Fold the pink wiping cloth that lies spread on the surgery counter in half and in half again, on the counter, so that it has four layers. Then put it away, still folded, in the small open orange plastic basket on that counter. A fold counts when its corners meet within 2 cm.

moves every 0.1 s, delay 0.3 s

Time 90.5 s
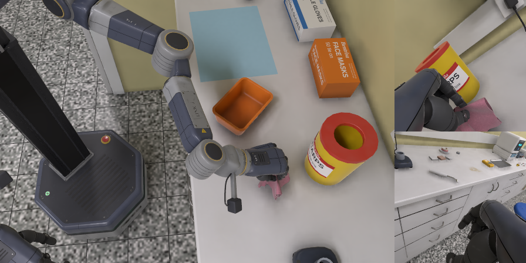C561 R431680280532593516564492423028t515517624i515577625m507544575r490540566l478539559e320645282 L553698328539592507410539483000t515463624i517449625m507455563r490457556l478458551e487661397

L495499500503500483500
L495499500503500486500
L497500501502500489500
L498500501501500494500
L499500502500500498500
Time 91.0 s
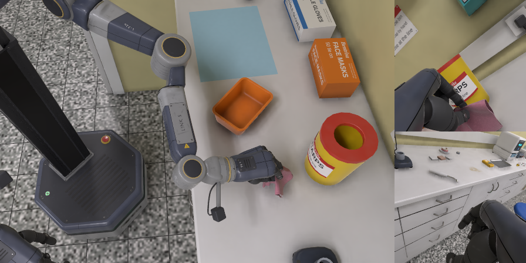C561 R431680280532593516564492423028t515517624i515577625m507544575r490540566l478539559e320645282 L553698328564576512425565486000t515463624i517449625m507455563r490457556l478458551e486664395

L500499502
hold
hold
hold
hold
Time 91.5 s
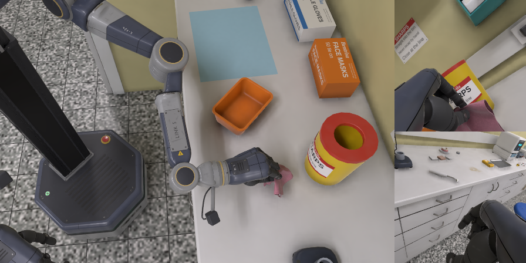C561 R431680280532593516564492423028t515517624i515577625m507544575r490540566l478539559e320645282 L552698328572568513433573488000t515463624i517449625m507455563r490457556l478458551e485665394

hold
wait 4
L499500501
L497504501500500499500
L495509501500500498500
L491511500
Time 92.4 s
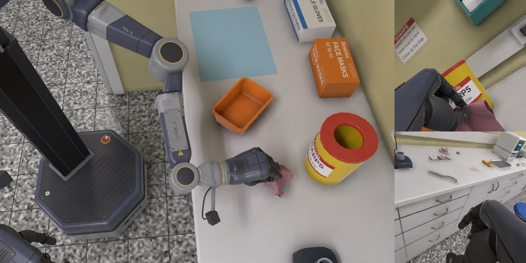C561 R431680280532593516564492423028t515517624i515577625m507544575r490540566l478539559e320645282 L552698328572569513433573488000t515463624i517449625m507455563r490457556l478458551e485665394

L487510499
L483507498
L481504498
L480502498
L481502498500500501500
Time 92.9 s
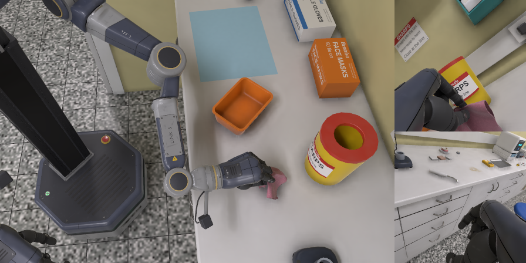C561 R431680280532593516564492423028t515517624i515577625m507544575r490540566l478539559e320645282 L548702327573567513434574488000t515463624i517449625m507455563r490457556l478458551e483668393

L484503499500500502500
L488503500500500503500
L493502500
hold
hold
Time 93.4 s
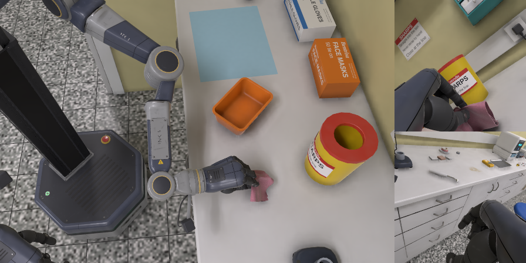C561 R431680280532593516564492423028t515517624i515577625m507544575r490540566l478539559e320645282 L538704325572569513432573488000t515463624i517449625m507455563r490457556l478458551e482670392

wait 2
L500500497499500501500
L499501493
L498503489500500501500
L497504487500500502500
L495505487499500504500
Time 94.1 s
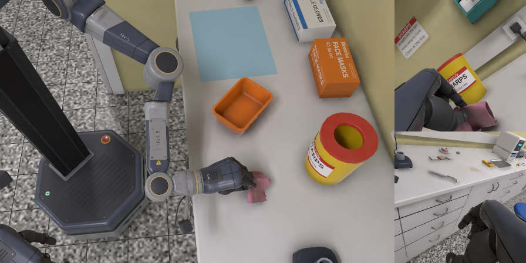C561 R431680280532593516564492423028t515517624i515577625m507544575r490540566l478539559e320645282 L537705324570570513431571488000t515463624i517449625m507455563r490457556l478458551e481670391

L493506488499500505500
L492508488499500505500
L491508490498500506500
L492507492498500506500
L494506495499500505500
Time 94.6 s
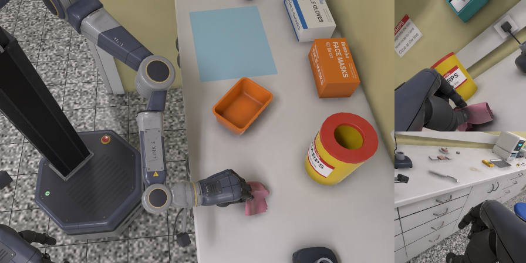C561 R431680280532593516564492423028t515517624i515577625m507544575r490540566l478539559e320645282 L535708317566574512427567487000t515463624i517449625m507455563r490457556l478458551e476670384

hold
L499500501500501501500
hold
hold
L498501502499500502500
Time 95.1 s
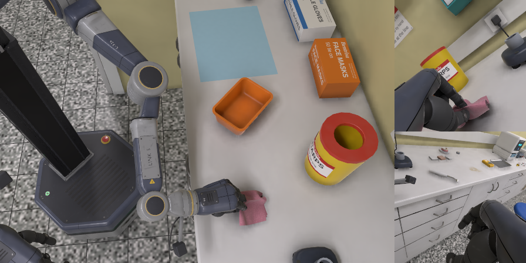C561 R431680280532593516564492423028t515517624i515577625m507544575r490540566l478539559e320645282 L531712312559580511422560485000t515463624i517449625m507455563r490457556l478458551e472670380

L496503502499500504500e502497500
L494506503499500505500
L494506504499500506500
L493507506499500507500
L493506506498500507500
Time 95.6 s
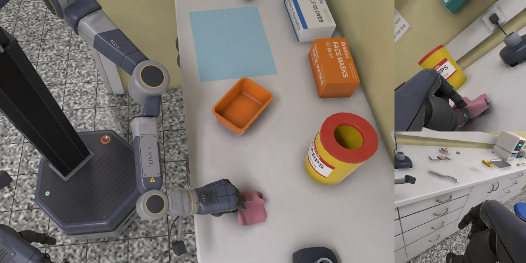C561 R431680280532593516564492423028t515517624i515577625m507544575r490540566l478539559e320645282 L530713313557582510420558486000t515463624i517449625m507455563r490457556l478458551e473670381

L494504505499499505500
L496502504499499503500
L498501502500500502500
L499500502
hold
